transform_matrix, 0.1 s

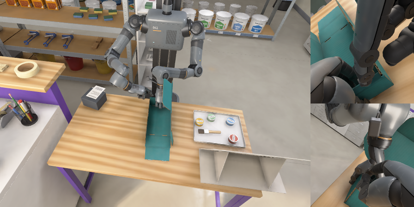R 549 -88 887, -13 19 -97, -6 98 19, 0, tips 35 78 94, 30 110 121, 6 40 65, -13 38 59. L 529 15 826, -31 -4 -95, -94 -14 32, 6, tips 17 -39 122, 25 -60 123, 6 -62 124, -14 -63 120. Base. Camera 1391 75 1752, -68 -6 -73, -13 99 3
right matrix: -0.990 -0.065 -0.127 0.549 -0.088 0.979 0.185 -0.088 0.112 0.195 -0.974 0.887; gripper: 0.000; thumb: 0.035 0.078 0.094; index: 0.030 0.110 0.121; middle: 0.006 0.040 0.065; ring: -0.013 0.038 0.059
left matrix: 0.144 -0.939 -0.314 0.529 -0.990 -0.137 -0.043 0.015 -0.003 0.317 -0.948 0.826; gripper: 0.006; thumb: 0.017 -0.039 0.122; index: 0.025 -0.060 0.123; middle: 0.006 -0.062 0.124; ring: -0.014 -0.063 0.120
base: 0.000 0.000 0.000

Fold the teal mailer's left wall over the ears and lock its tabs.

right matrix: -0.990 -0.066 -0.122 0.549 -0.088 0.978 0.187 -0.085 0.107 0.196 -0.975 0.877; thumb: 0.035 0.077 0.095
left matrix: 0.145 -0.936 -0.322 0.528 -0.989 -0.138 -0.044 0.014 -0.003 0.325 -0.946 0.823; gripper: 0.000; thumb: 0.020 -0.054 0.117; index: 0.024 -0.055 0.121; middle: 0.006 -0.058 0.123; ring: -0.014 -0.060 0.120
